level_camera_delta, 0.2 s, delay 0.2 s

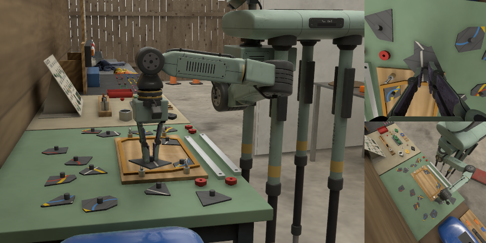R -82 336 1068, 0 100 -1, -96 0 -28, 12. Base. Camera 428, 0 22 97, 100 0 0

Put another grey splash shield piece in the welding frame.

R463502607502552500488 B500500500
